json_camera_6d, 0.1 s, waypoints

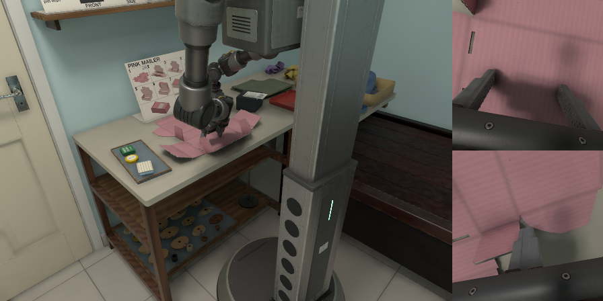R -69 -195 1537, -7 79 61, -65 -50 58, 0. L -67 -57 1371, -25 61 75, 76 -36 55, 90. Base. Camera 676, -3 -86 -52
{"right": {"position": [-0.069, -0.195, 1.537], "rotation": [-0.761, 0.356, -0.543, -0.645, -0.502, 0.576], "gripper": 0.000}, "left": {"position": [-0.067, -0.057, 1.371], "rotation": [-0.605, -0.702, 0.374, 0.755, -0.358, 0.549], "gripper": 0.090}, "base": [0.000, 0.000, 0.000]}

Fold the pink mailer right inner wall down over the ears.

{"right": {"position": [-0.058, -0.180, 1.531], "rotation": [-0.761, 0.352, -0.546, -0.646, -0.493, 0.583], "gripper": 0.000}, "left": {"position": [-0.068, -0.050, 1.373], "rotation": [-0.604, -0.698, 0.384, 0.757, -0.353, 0.550], "gripper": 0.090}, "base": [0.000, 0.000, -0.001]}
